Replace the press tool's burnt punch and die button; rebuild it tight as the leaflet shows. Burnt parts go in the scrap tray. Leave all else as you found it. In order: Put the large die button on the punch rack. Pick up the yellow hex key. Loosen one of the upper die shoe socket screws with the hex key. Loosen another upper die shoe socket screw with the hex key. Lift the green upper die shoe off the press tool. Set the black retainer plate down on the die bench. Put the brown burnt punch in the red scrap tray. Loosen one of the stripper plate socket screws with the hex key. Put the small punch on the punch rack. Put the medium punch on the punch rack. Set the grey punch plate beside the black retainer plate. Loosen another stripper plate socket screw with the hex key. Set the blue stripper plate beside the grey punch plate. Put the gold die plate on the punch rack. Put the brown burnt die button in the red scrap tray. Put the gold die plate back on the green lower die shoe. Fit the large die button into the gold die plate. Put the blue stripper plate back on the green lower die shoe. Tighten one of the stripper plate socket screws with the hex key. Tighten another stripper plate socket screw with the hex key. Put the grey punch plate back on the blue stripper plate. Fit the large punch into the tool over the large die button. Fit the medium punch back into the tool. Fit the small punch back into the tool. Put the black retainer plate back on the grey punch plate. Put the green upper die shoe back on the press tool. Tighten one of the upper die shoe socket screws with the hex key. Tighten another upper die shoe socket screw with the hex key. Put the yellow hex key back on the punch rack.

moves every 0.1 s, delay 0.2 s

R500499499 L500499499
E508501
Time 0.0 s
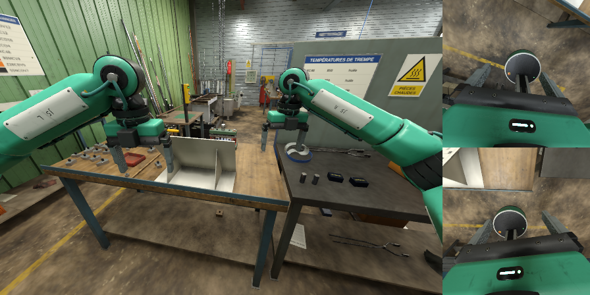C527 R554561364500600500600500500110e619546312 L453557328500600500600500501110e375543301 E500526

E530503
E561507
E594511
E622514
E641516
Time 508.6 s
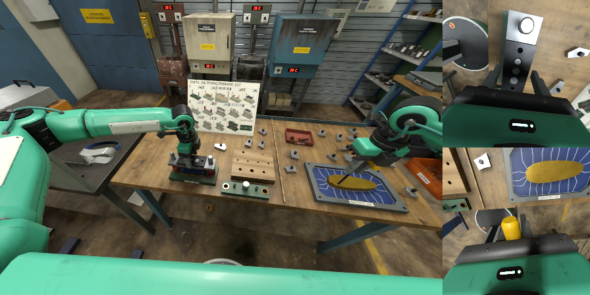C546 R610603320499600500600501495019e664559244 L469626352500600500514500599068e383559318 E503546

L533470486
L539478483500500500504e532486517
L543488481
L545497480
L544508481
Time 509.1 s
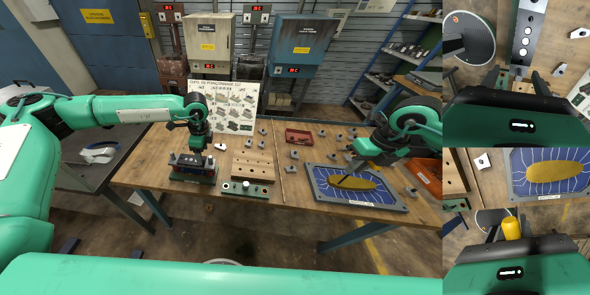C546 R610602320499600500600501495019e664559244 L484612346500600500514500599072e393552323 E503546

L542516482
L540522482
L539525483500500500503
L538526484
L538527483500501499495
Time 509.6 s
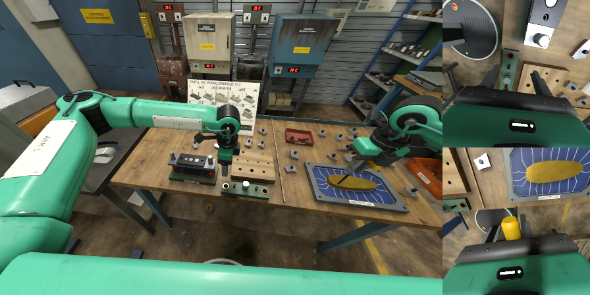C546 R610602320500600500600500495019e663559244 L508620337500600500514500599072e414555332 E503546

L534529485
L528533487
L516533492
L505528497
L499516499
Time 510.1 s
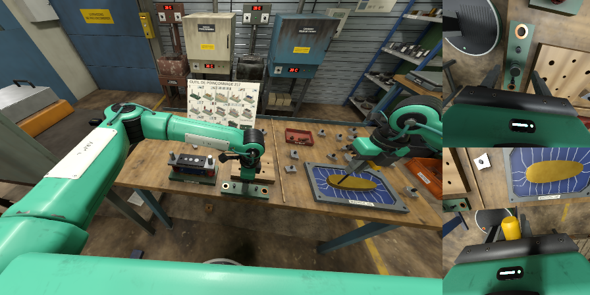C546 R610602320499600500600501495019e663559244 L526636330500600500515500599070e433565335 E503546

L499505498
hold
hold
hold
hold
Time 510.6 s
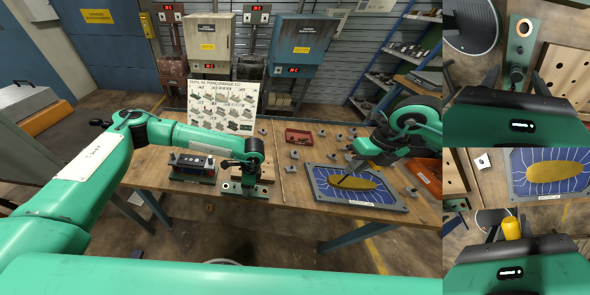C546 R610602320499600500600501495019e663559244 L526642329500600500515500599070e436570335 E503546

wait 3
L498508500500499500500
L498516500
L498520500
L499518499
L500513499
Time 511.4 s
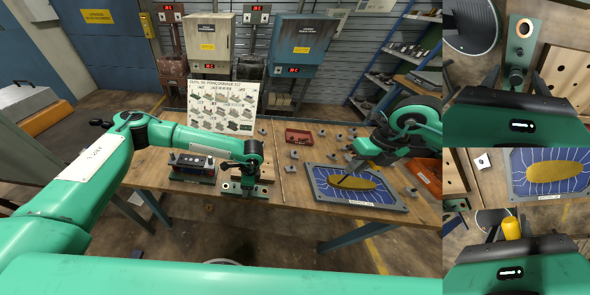C546 R610602320499600500600501495019e663559244 L526646330500600500514500599070e436572335 E503546

L499507499e503501500
L499503499
hold
hold
L499499499500500500460
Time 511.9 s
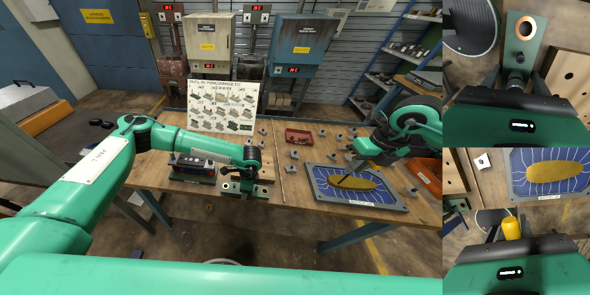C546 R610602320499600500600501495019e663559244 L526652330500600500515500599070e436574334 E503546

L499499499500500500460
L499499499500500500460
L499499499500500500460
L499499499500500500490
L499496499500500500490
L499492499500500500490
L499481499
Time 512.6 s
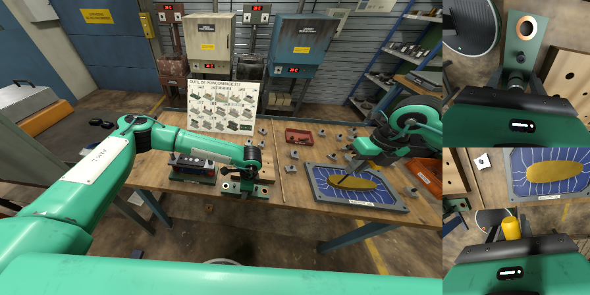C546 R610602320499600500600501495019e663559244 L526652330500600500515500599056e437574334 E503546

L499470499
L500472499501500499500
L500478499
hold
hold
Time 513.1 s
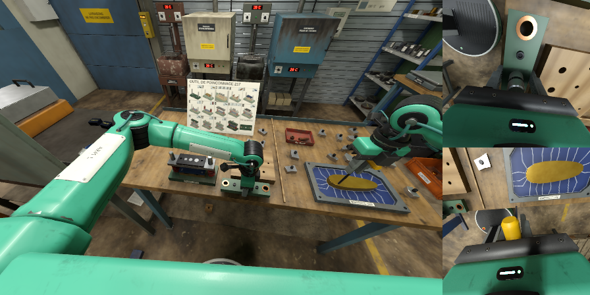C546 R610602319499600500600501495019e663559244 L526646329500600500514500599056e436570334 E503546

hold
hold
hold
L497471499
L494451501
